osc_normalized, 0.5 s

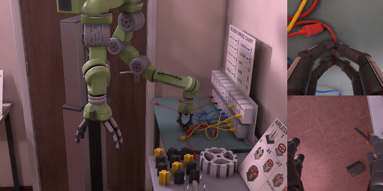R 297 -618 297, 0 0 -100, 100 7 0, 126, tips 18 -74 147, 18 74 147, -18 74 147, -18 -74 147. L 412 160 19, -10 3 -99, -98 -20 9, 0, tips 17 2 146, 18 -5 147, -18 -4 147, -18 4 147. Base. Camera 847 -1629 918, -33 87 -37, 93 36 1

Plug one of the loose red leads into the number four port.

[0.000, 0.000, 0.000, 0.000, 0.000, 0.000, -1.00, 0.000, 0.000, 0.000, 0.000, 0.000, 0.000, 0.000, 0.000, 0.000, 0.000, 0.000, 0.000, -0.293, -0.015, 0.103, 0.128, 0.295, 0.158, 1.00, 0.000, 0.000, 0.000, 0.000, 0.000, 0.000, 0.000, 0.000, 0.000, 0.000, 0.000, 0.000, 0.000, 0.000, 0.000]
